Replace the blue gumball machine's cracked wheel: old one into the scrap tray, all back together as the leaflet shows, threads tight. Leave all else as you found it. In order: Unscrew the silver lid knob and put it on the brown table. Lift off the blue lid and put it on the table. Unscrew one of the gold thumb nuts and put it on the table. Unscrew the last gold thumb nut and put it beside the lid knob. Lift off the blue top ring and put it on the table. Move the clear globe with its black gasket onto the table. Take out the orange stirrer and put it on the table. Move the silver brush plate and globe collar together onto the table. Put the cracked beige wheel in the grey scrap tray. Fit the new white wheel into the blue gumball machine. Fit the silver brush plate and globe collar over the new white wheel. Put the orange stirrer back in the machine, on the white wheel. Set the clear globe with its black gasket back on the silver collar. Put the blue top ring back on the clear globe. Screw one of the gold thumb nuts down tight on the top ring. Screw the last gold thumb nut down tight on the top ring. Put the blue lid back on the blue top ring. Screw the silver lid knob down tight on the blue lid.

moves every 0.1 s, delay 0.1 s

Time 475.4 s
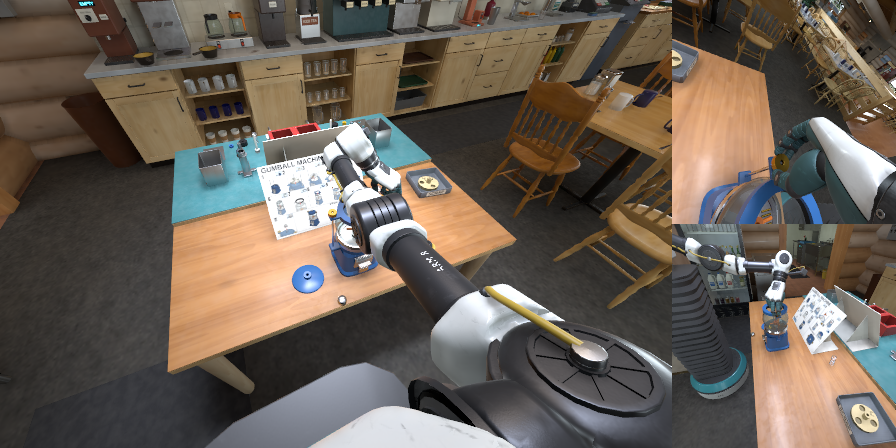C548 R539636399500600500597500477018t514530624i525561625m506563625r490543555l478542550e520583324 E475548

Rt503519494
hold
Rt503514496i498494498m500494498
Rt501505499i499498499m500498499
R500499496500497501500t500499500i500501500m500501500
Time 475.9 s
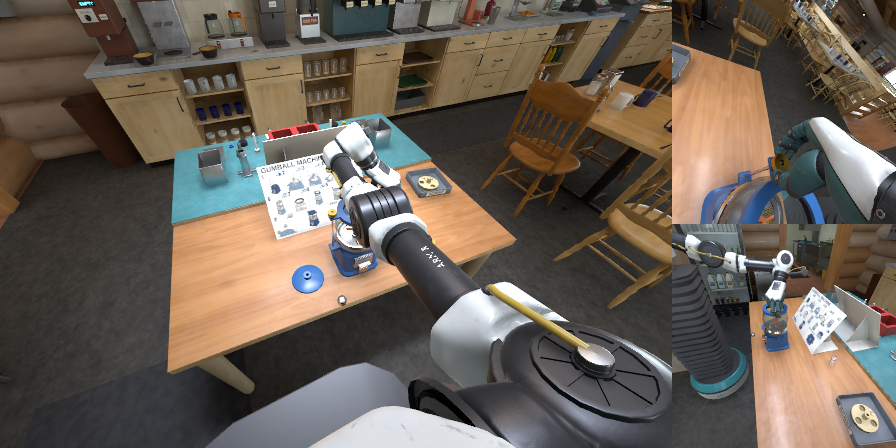C548 R539636399500600500597500474018t514530624i525562625m506563625r490543555l478542550e520581324 E475548

R500499497500489501500t499497500i500503500m500503500
R501499497500481501500t499495500i500504500m500505500
R500499497500476500500t500493500i499508500m500507500r500498504l500498504
R500499498500476500500t501495500i499507500l500499503
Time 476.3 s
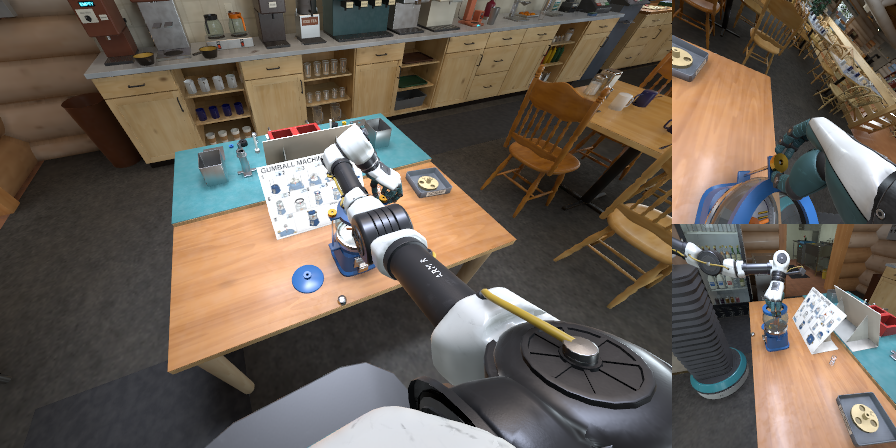C548 R539636399499600500600501490026t514525624i525566625m506567625r490543555l478542550e521589321 E475548

R499499499500473500500r500498507l501498506
R500499499500465500500t501500500r500500504l501499502
R500498499501455500500r500500503l501498504
R500498498501447501500r500500502l501499503
